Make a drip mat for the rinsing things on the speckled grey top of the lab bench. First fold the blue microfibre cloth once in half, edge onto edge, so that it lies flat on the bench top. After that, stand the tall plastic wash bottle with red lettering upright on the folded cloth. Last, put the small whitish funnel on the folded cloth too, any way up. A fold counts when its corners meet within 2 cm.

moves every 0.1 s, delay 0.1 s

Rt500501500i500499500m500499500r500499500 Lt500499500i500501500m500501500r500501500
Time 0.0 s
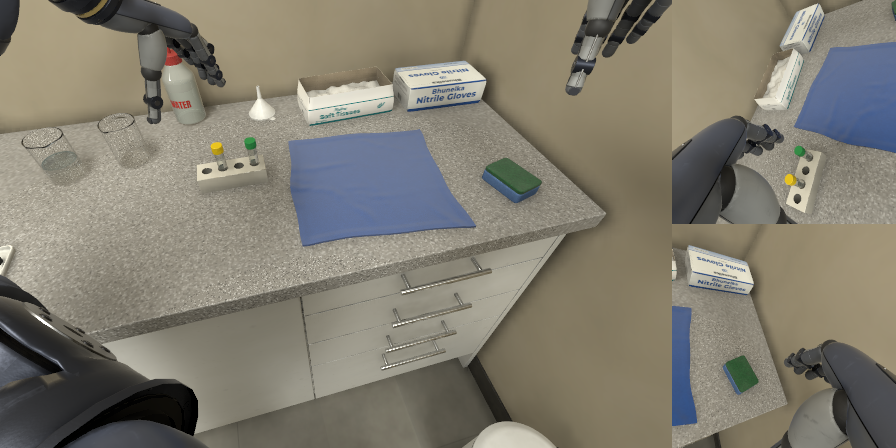C548 R572546352500600500549500587096t515488623i521606624m504606625r487607622l472604602e600521264 L449562364500600500450500413096t515512623i521394624m504394625r487393622l472396602e386563307

R498506501500497500500t500509501i500491501m500491500r500491500l500493504 L506504498500497500500t500491501i500509501m500509500r500509500l500507504
R496516503500493500500t500512501i500487501m500488500r500488500l500491505 L516512495500493500500t500488501i500513501m500512500r500512500l500509505
R494528505500489500500t500515501i500486501m500488500r500488500l501491504 L527521491500489500500t500485501i500514501m500512500r500512500l501509504
R493537507500485500500t500513500i500488500m500488500r500488500l501490504 L535527488500485500500t500487500i500512500m500512500r500512500l501510504
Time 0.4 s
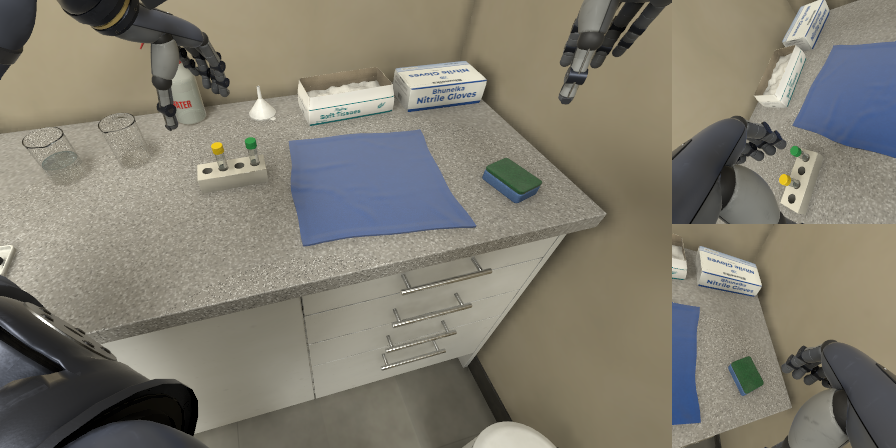C548 R571550353500600500543500590082t515498624i521594625m504596625r487596622l472597606e601523265 L454565363500600500457500410082t515502624i521406625m504404625r487403622l472403606e386562307

R491543508500483500500t500512500i500489500m500488500r500488500l500492502 L539530487500483500500t500488500i500511500m500512500r500512500l500508502
R490544508500482500500t500513500i500489500m500488500r500488500l500487502 L539531487500482500500t500487500i500511500m500512500r500512500l500513502e509417500
R491545507500482500500t500511500i500489500m500488500r500488500l500487500 L537533487500482500500t500489500i500511500m500512500r500512500l500513500e526416509
R492546507501483501500t500503500i500498500m500499500r500494500l500494500 L536534488500483499500t500496500i500502500m500501500r500506500l500506500
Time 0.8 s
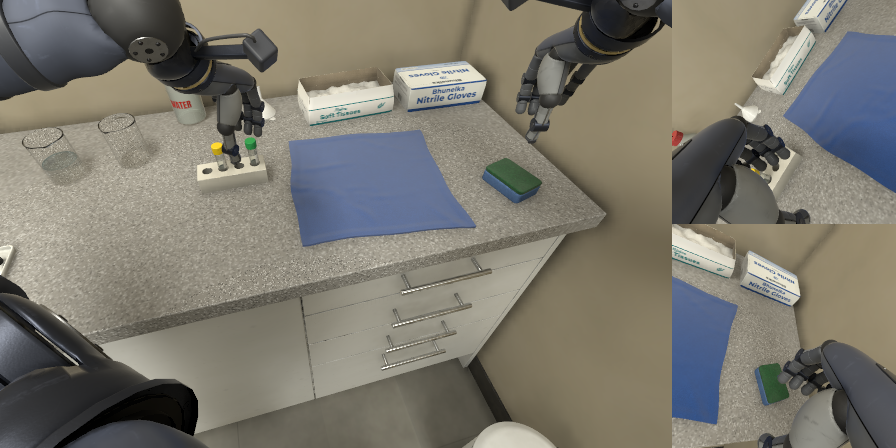C548 R566568356501600499519500598052t515514624i521580626m504582625r488581622l472583610e605533266 L469578358499600500481500402052t515486625i521420626m504419625r488418622l472417610e386539306

R493549507501485501500t501513498i500493499m500497499r500495500l500496500 L534536490500485499500t501486498i500507499m500503499r500505500l500504500
R493551507500487500500t500499500i500499500m500499500l500499500 L531538491500486499500t500501500i500501500m500501500l500501500
R493552506500488500500t500508499i500492499m500495500 L526539491500488499500t500492499i500508499m500505500
R493550504500489500500t499497500i500501500 L522537492501489499500t499504500i500499500
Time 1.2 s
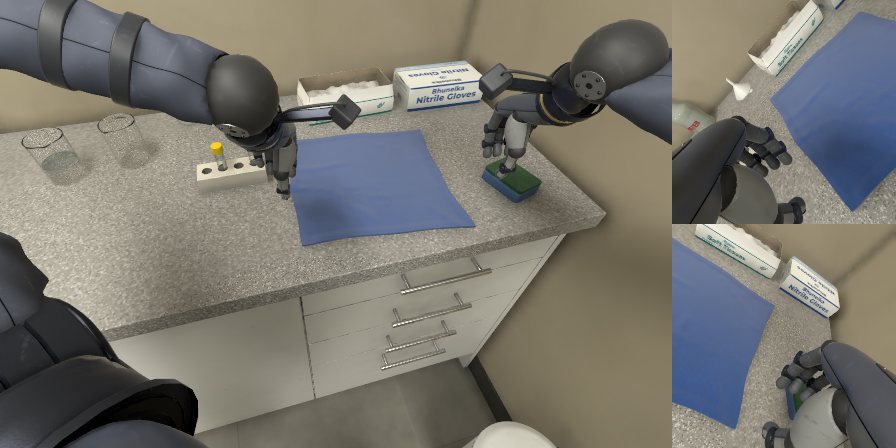C548 R563589359500600500498500600040t515521624i521574625m504577625r488575622l472577609e607545267 L483594353499600500502500400039t515478624i521426625m504423625r488425622l472423609e406515317

R495542503500491500500t500505500i500497500m500499500 L518531494501490499500t500502500i500499500
R497532502500493500500t500496501i500503501m500499500 L514523495500492499500
R499519501501496501500i500502500 L508514497
R499507500501498500500
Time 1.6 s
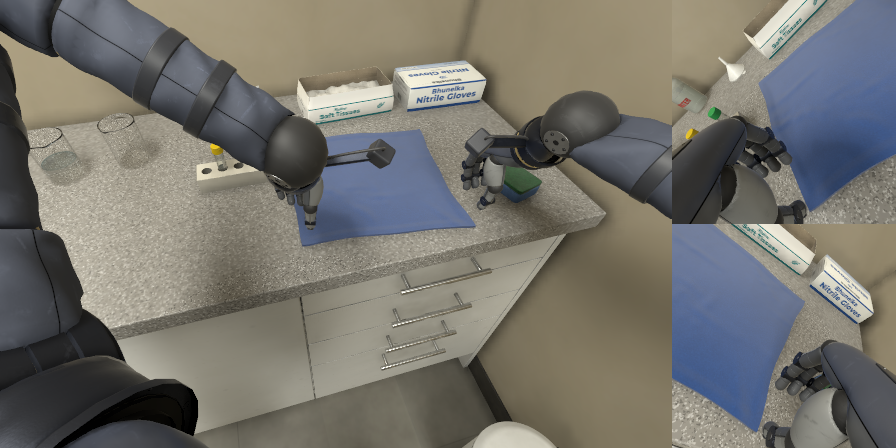C548 R561606361500600499485501599037t515522624i521573626m504575625r488575622l472577609e606555268 L490606350500600500515500401039t515480624i521426625m504426625r488425622l472423609e425513327

hold
R499499499500500500500
L500500500
hold
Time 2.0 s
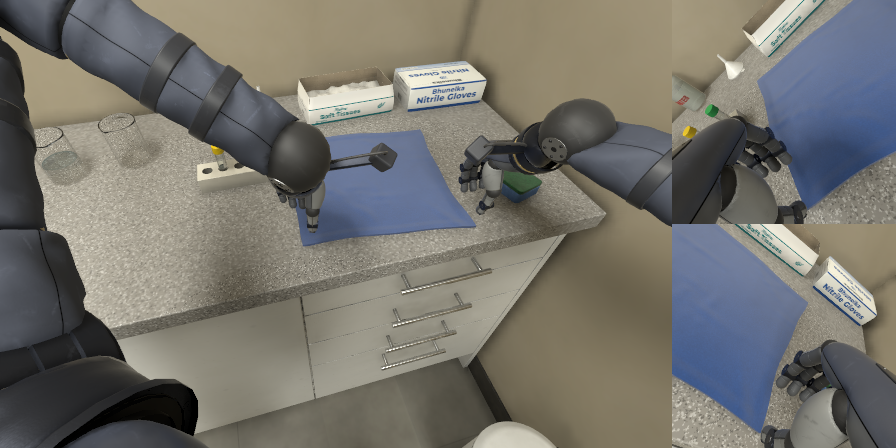C548 R561607361500600500484500599040t515519625i521574625m504574625r488575622l472577609e607557268 L490607351500600500515500401039t515480624i521426625m504426625r488425622l472423609e427513328

R500502501 L500503500
R500512501 L499513500500499500500
R499523501 L499523501
R499527501 L499526501
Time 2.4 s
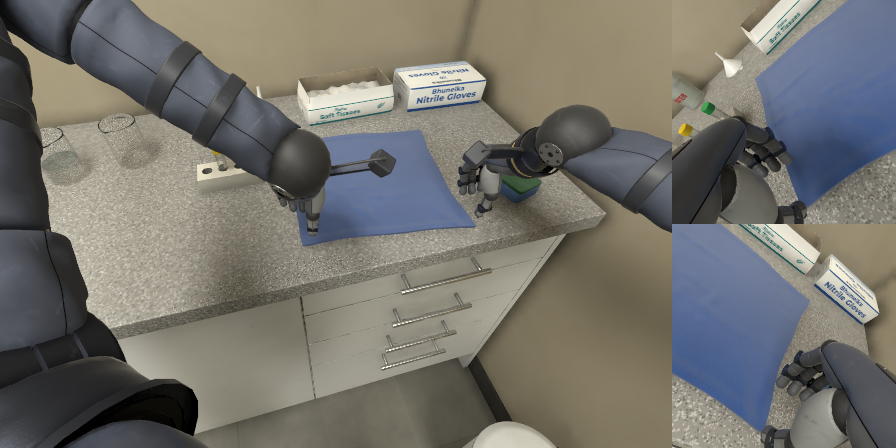C548 R561610361500600500484500599040t515519625i521574625m504574625r488575622l472577609e607558268 L490610351500600500516500401039t515480624i521426625m504426625r488425622l472423609e428514330

R500524501 L500523501
R500519500 L500519500
R499515499 L500515499
R499508500 L499509499
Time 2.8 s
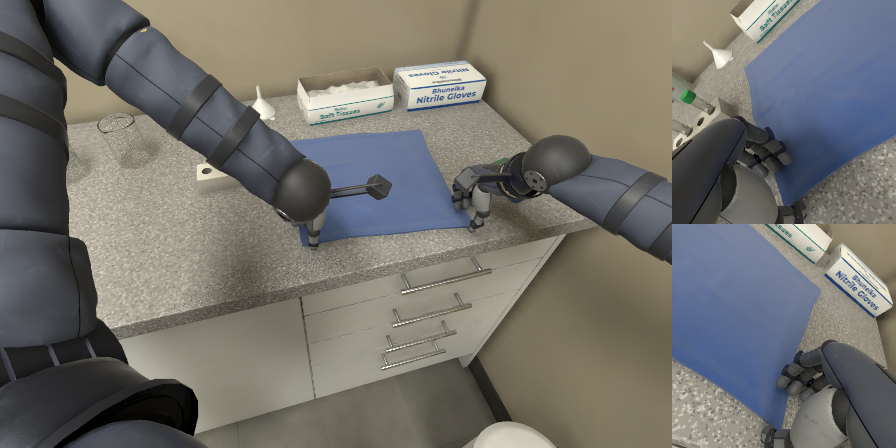C548 R561620361500600500484500599040t515519625i521574625m504574625r488575622l472577609e606563268 L490620351500600500516500401039t515480624i521426625m504426625r488425622l472423609e432520333

R500503500
R500503500
hold
Rt500506499i500496500m500496500r500495500l500495500 Lt500496501i500504501m500504501r500505500l500505500
Li500504500
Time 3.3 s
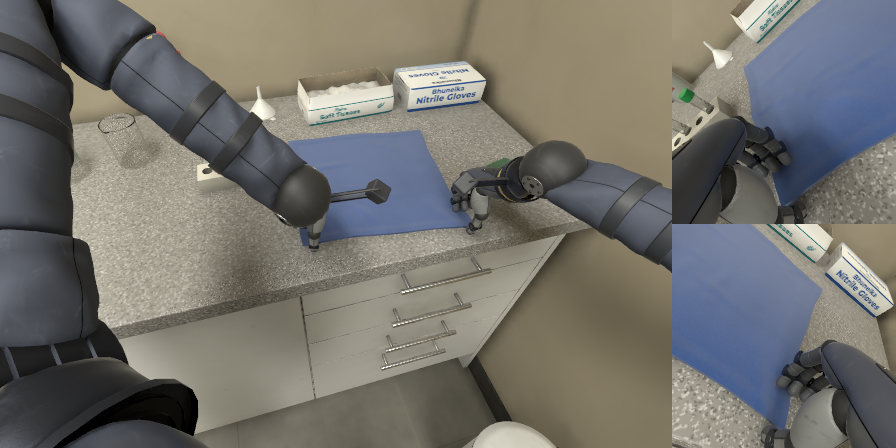C548 R561621362500600501484499599040t515519625i521574625m504574625r488575622l472577609e605564268 L490620351500600501516501401039t515480624i521426625m504426625r488425622l472423609e433521335

Rt500505500i500496500m500496500r500495500l500495500 Lt500496500i500505500m500504500r500505500l500505500
Rt500503500i500496500m500496500r500495500l500495500 L500504499t500495500i500506500m500505500r500505500l500505500
Rt500503500i500496500m500496500r500495500l500495500 Lt500495500m500505500r500505500l500505500
Rt500503500i500496500m500496500r500495500l500495500 Lt500495500i500505500r500505500l500505500
